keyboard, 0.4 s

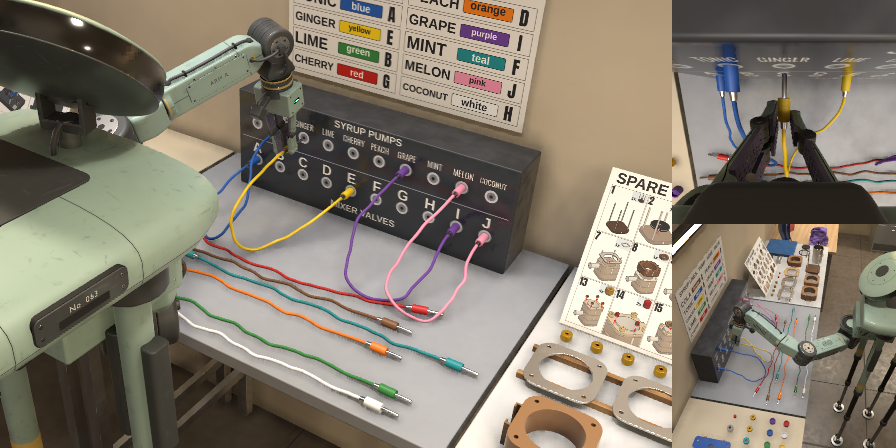R -70 746 1525, 13 97 20, 85 0 -53, 15. Base. Camera 923, 2 52 85, 100 -4 0

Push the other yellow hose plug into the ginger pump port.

> d5 r1 w8 x14
